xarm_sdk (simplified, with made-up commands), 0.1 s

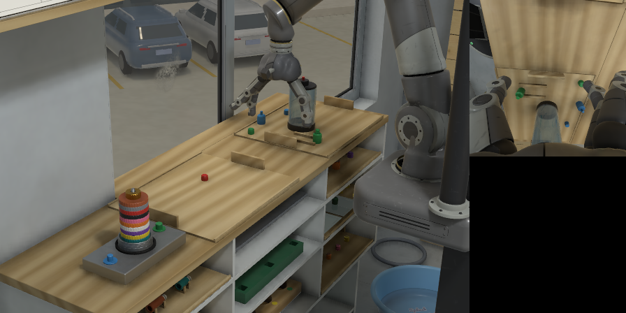R 525 -129 97, 0 1 -100, 100 7 0, 144, tips 0 -85 175, 30 122 159, 0 82 178, -30 125 156. Base. Camera -487 1555 812, 52 -76 -39, -82 -57 1
arm.set_servo_cartesian([524.8, -129.3, 97.0, -179.9, -0.5, 93.7])
arm.set_gripper_position(801)
arm.move_thumb(0.0, -84.5, 175.5)
arm.move_index(30.3, 122.5, 159.0)
arm.move_middle(0.0, 82.4, 177.9)
arm.move_ring(-30.3, 125.0, 156.5)
base.move(0.0, 0.0, 0.0)

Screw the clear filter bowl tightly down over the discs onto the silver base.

arm.set_servo_cartesian([530.0, -176.7, 95.6, -180.1, -0.1, 94.2])
arm.set_gripper_position(805)
arm.move_thumb(0.0, -84.7, 175.4)
arm.move_index(30.3, 125.1, 156.5)
arm.move_middle(0.0, 82.7, 177.7)
arm.move_ring(-30.3, 125.0, 156.4)
